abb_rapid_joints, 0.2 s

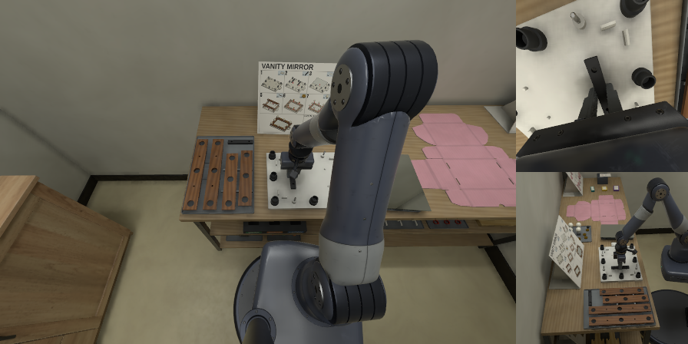R joints -17 41 103 0 36 5, 436 115 843, 1 1 -100, -20 98 0, 19. Torso joints 504. Base. Camera 9 167 1515, 52 10 -85, 20 -98 0
MoveAbsJ [-16.8,40.6,102.9,0.3,35.7,4.9], vmax, fine, tool0;
g_MoveTo 19.0;
Set_torso [503.9];
Set_base [0.0,0.0,0.0];

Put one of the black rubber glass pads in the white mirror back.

MoveAbsJ [-16.6,41.6,103.2,0.3,34.5,4.7], vmax, fine, tool0;
g_MoveTo 0.0;
Set_base [0.1,0.0,0.0];
